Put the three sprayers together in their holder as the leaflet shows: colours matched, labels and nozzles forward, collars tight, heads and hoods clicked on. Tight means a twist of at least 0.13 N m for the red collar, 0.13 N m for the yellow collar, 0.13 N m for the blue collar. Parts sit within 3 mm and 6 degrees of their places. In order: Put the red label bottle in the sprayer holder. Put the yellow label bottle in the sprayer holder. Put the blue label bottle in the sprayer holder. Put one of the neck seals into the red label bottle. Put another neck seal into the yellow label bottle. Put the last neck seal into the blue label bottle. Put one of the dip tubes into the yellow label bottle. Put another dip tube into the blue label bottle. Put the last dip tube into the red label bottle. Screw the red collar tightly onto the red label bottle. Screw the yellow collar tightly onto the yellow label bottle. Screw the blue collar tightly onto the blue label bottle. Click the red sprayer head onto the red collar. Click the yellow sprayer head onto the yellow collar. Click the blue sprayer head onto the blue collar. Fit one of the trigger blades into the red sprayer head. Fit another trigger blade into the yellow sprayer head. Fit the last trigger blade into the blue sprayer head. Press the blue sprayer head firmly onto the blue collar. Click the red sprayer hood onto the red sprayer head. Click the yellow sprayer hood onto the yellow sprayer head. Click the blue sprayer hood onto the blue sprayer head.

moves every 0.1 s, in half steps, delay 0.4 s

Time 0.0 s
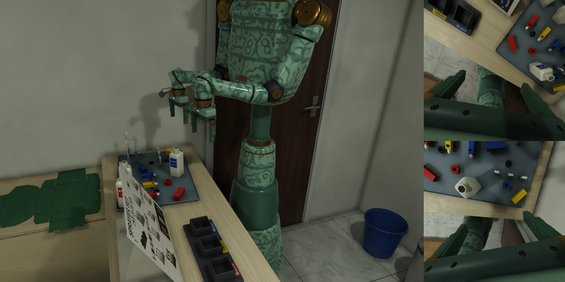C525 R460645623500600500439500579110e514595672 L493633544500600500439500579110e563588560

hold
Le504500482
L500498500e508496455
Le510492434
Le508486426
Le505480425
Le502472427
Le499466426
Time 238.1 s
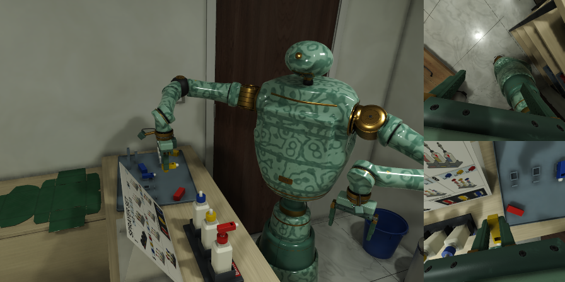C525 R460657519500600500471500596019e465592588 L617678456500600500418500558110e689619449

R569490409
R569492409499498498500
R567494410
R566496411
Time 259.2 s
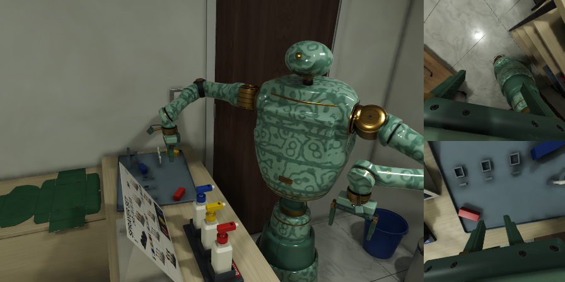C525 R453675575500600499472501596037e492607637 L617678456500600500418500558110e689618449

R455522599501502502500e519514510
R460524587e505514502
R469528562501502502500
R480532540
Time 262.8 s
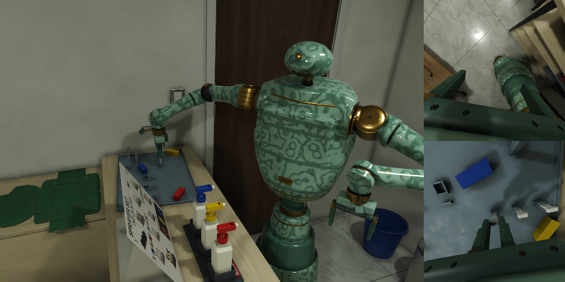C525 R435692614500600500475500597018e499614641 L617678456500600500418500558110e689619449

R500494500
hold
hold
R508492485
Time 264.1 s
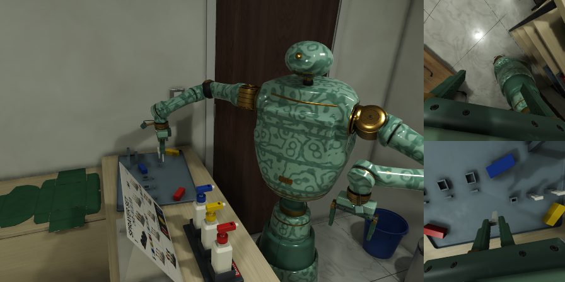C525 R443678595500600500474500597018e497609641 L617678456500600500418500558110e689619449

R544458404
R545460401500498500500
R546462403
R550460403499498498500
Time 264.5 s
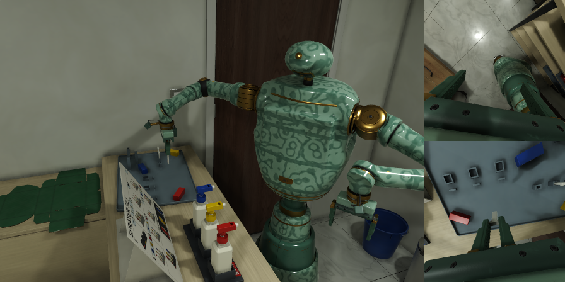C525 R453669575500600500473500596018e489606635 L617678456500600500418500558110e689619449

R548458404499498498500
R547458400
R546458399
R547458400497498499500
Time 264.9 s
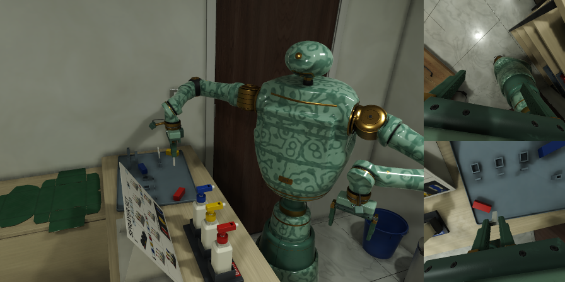C525 R463660554500600501472499596018e478602622 L617678456500600500418500558110e689619449

R547458402e468466397
R550458403500498500500e477460392 Le500498500
R551458400500498500500e485460390
R552464402
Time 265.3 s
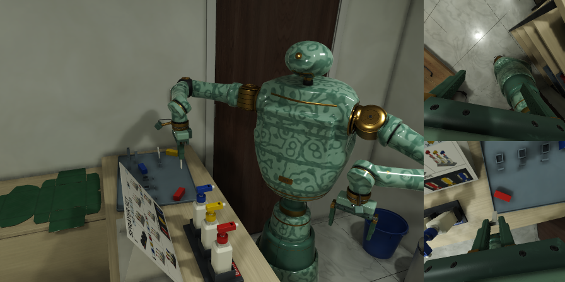C525 R473652533500600501471499596018e468598602 L617678456500600500418500558110e689619449

R549468401497498499500
R547474398
R547480398
R548486395498498501500
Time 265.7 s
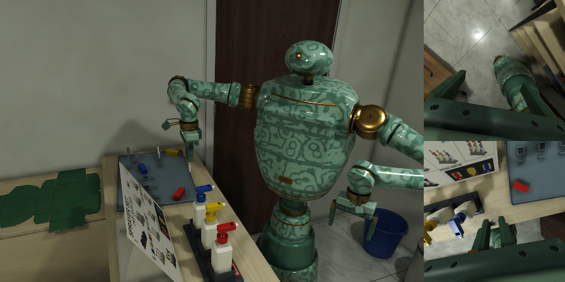C525 R483643513500600501470499595018e465589579 L617678456500600500418500558110e689619449

R545492394
R545496394497498499500
R546498396497498499500
R546500399
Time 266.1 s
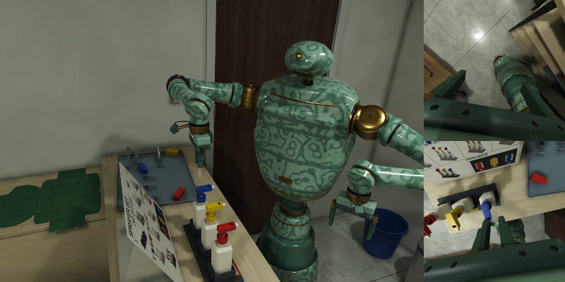C525 R494638491501600501469499595018e469584555 L617678456500600500418500558110e689618449

R549500397498498501500
R548500399
R547502405
R539504416496498500500
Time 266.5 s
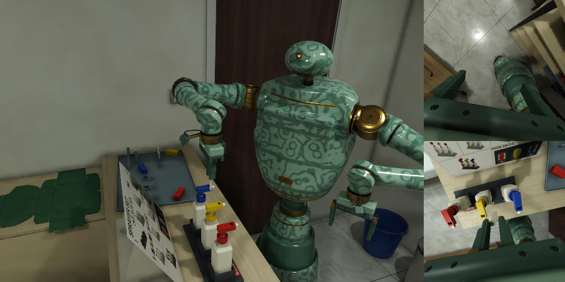C525 R504637469501600501468499595018e480583533 L617678456500600500418500558110e689619449

R527510436
R515518460
R505522479
R499522494
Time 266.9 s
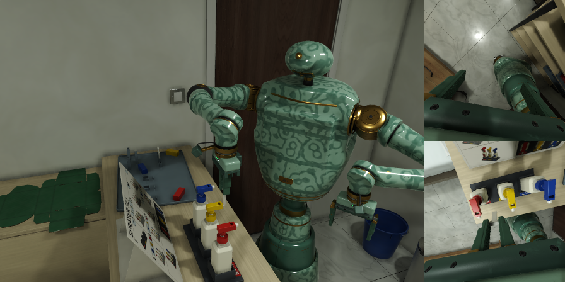C525 R514637448501600501467499594018e497585516 L617678456500600500418500558110e689619449

hold
R496504502
hold
hold
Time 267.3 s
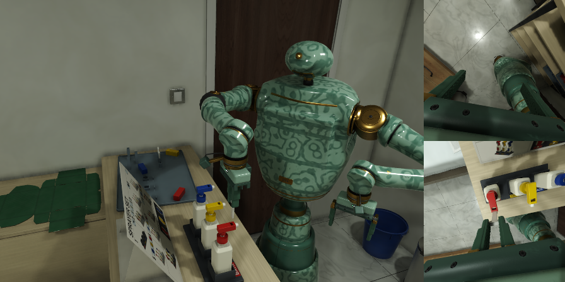C525 R518641441501600500467500594018e502588511 L617678456500600500418500558110e689618449

hold
hold
hold
hold
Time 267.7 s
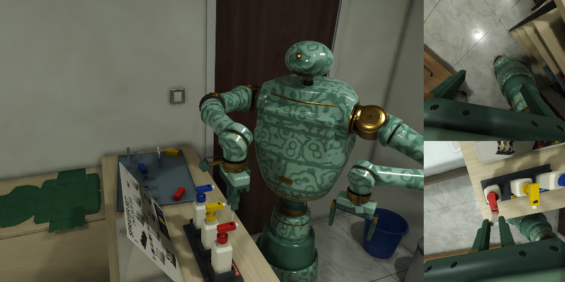C525 R517642441501600500467501594018e502589511 L617678456500600500418500558110e689618449

hold
R501506502
R503514501
R502516499
R502514499
R500510500
R499508503
hold
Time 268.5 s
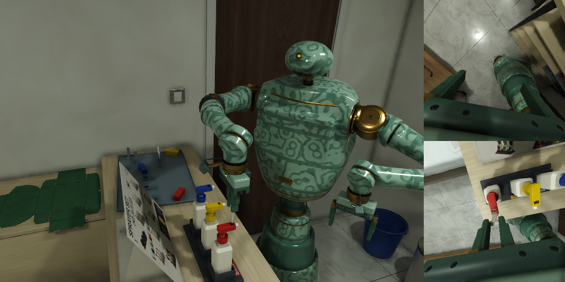C525 R518645440501600500467500594018e502590511 L617678456500600500418500558110e689618449

hold
hold
R500516500
R501534502
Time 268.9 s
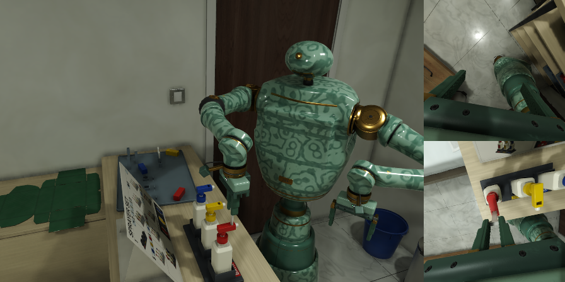C525 R518647441501600500467501594018e501591511 L617678456500600500418500558110e689618449

R499546503
R496546502
R498536501
R500522500501502502518
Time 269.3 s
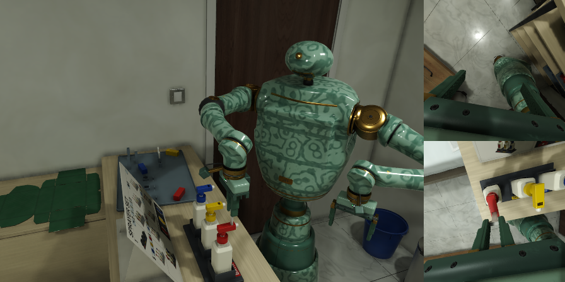C525 R518650441501600500467500594018e501593511 L617678456500600500418500558110e689618449

R502510499
R500502500500500500500
hold
hold
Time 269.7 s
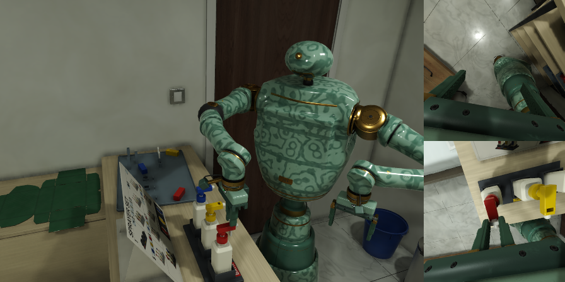C525 R517658441500600500467500594029e501597511 L617678456500600500418500558110e689618449

hold
hold
hold
R498482501
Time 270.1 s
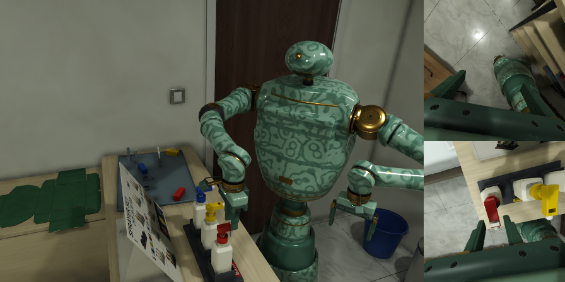C525 R517658441500600500467500594036e501598511 L617678456500600500418500558110e689618449

R494464506500500500504
R487462523
R479470545
R467480570500500500497
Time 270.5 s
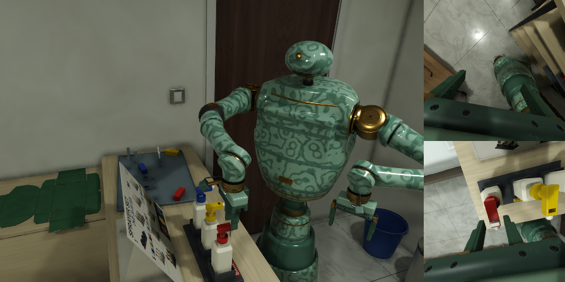C525 R517657441500600500467500594036e501597511 L617678456500600500418500558110e689618449

R458488591500502500500
R454494601
R454498604502502499500
R455500603
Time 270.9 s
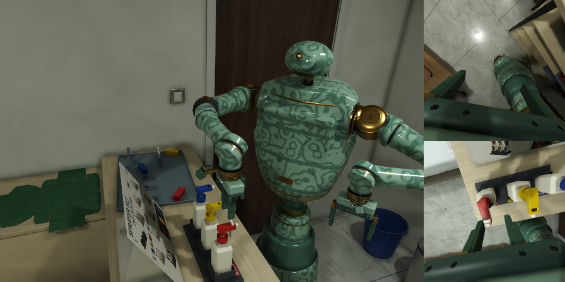C525 R513650449500600500467500594037e492592518 L617678456500600500418500558110e689618449

R456502605
R456502605502502499500
R457506607
R455508606
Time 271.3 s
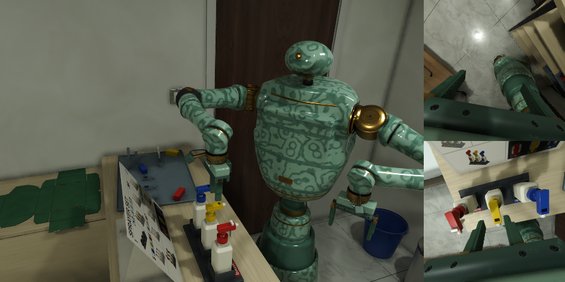C525 R503650470500600499468501595037e476589537 L617678456500600500418500558110e689618449

R451508608504502500500
R452510610
R455514610502502499500
R456520605
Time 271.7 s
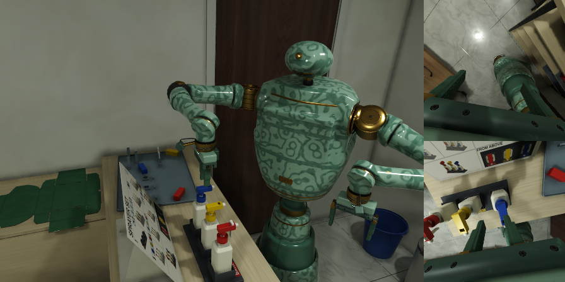C525 R494651491500600499469501595037e467590559 L617678456500600500418500558110e689618449

R456524605502502499500
R454526604
R451526603503502501500
R451526603
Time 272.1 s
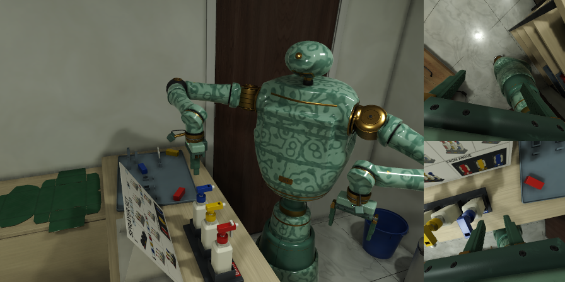C525 R484654514500600499470501595037e464594584 L617678456500600500418500558110e689618449

R453526602
R454528601
R453530600502502499500
R453530602
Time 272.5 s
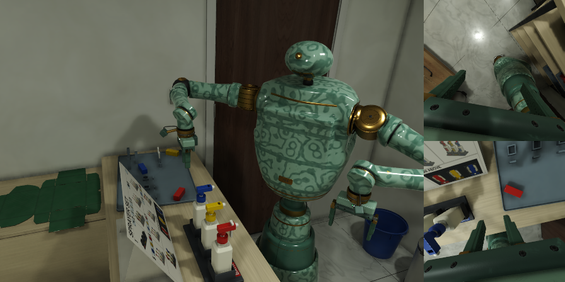C525 R474659535500600499471501596037e470599607 L617678456500600500418500558110e689618449

R454530601501502502500
R454528601501502502500e556512563
R456528600e551514552
R455526599e549514544
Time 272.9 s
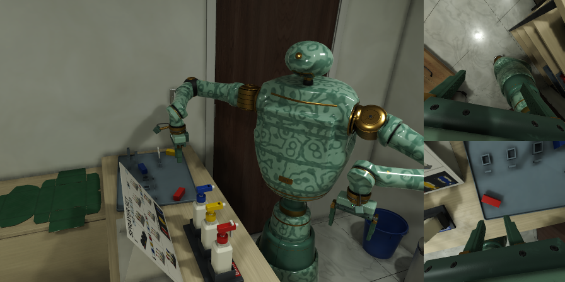C525 R464665556501600500472501596037e481602626 L617678456500600500418500558110e689618449

R454526601501502502500e545512537
R454526601e539514531
R454526601e535514522 Le501502502
R455528599500502500500e526514515
